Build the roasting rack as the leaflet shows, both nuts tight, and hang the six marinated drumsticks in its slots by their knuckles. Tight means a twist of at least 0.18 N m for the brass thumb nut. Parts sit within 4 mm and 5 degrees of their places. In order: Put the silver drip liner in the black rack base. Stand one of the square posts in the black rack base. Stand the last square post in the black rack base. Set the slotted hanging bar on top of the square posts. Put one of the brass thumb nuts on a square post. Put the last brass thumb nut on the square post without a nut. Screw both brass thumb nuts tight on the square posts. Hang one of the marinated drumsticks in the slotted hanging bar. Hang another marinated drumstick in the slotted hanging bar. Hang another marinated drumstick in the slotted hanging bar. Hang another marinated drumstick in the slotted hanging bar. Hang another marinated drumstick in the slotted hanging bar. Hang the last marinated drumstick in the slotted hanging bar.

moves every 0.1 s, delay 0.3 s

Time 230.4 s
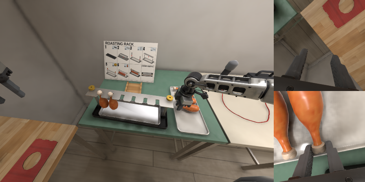C547 R564621329500600500488500401025e613543280 L385567302500600500415500447046e370533234 E496546

R513456498
R514457498500500500500
R514460499
R513466499
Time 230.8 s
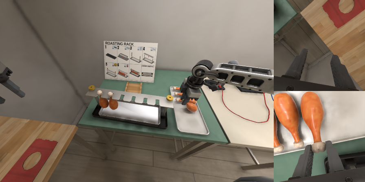C547 R567602329500600500488500401025e617536276 L385567302500600500415500447046e370533234 E496546

R508480499
Re501495499
hold
hold
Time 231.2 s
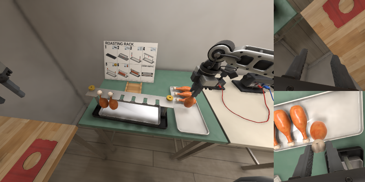C547 R573586328500600500488500401025e619533272 L385567302500600500415500447046e370533234 E496546

R486499483500492500500
R472497465500483500500
R463496456500478500500
R459496453500476500500
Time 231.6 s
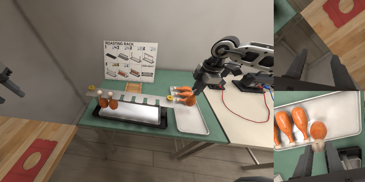C547 R573586327500600500490500401025e620532272 L385567302500600500415500447046e370533234 E496546

R455496454500476500500
R452495459499477500500e483496527
R446495473499481500500e470493541
R442496487499487501500
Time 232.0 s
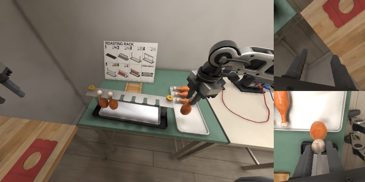C547 R556584308500600501523501403025e618532274 L385567302500600500415500447046e370533234 E496546

R440498500499493500500
R440499508500498500500
R440500510
R441500511
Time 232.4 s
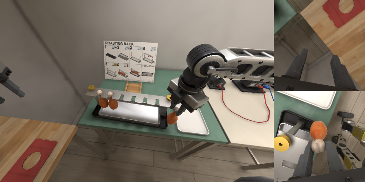C547 R532582298500600500546500411025e601529293 L385567302500600500415500447046e370533234 E496546

R441500512
R441500512
R442500512
R447500513
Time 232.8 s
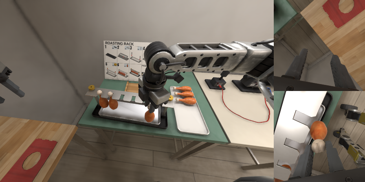C547 R506582303500600500547500412025e575529306 L385567302500600500415500447046e370533234 E496546

R464500517
R482500521
R496501523
R502502522
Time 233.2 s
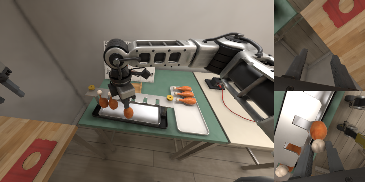C547 R482582308500600500547500412025e553529309 L385567302500600500415500447046e370533234 E496546

R503504517
R502506511
R501504505
hold
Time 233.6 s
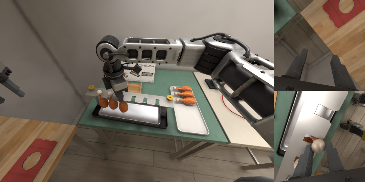C547 R480583318500600500547500412025e552530309 L385567302500600500415500447046e370533234 E496546

hold
R500500501500500500515
hold
hold
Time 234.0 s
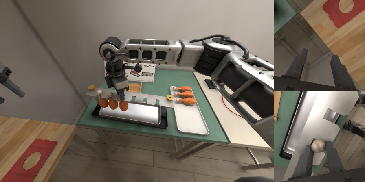C547 R481584319500600500547500412025e552530309 L385567302500600500415500447046e370533234 E496546

hold
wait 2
R505493500500501500500
R515479501
R531477506500504500500
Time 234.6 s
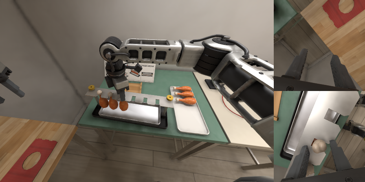C547 R481584319500600500547500412040e552530309 L385567302500600500415500447046e370533234 E496546

R549488512500508500500
R560497517500511500500
R563500519499511500500
R563501519499511500500
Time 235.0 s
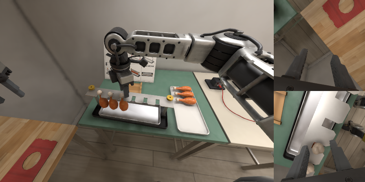C547 R494577322500600501541501409040e565527308 L385567302500600500415500447046e370533235 E496546

R563501518500511500500
R563502518500511499500e544499478
R562505519500512499500
R559514518500512499500
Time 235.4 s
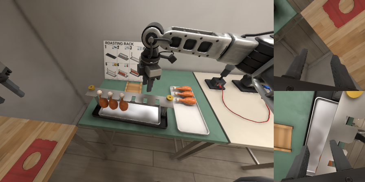C547 R518577329499600500527500404040e588528301 L385567302500600500415500447046e370533234 E496546

R555527516500512500500
R548539514500513500500
R540549512500512499500
R531552510500511499500
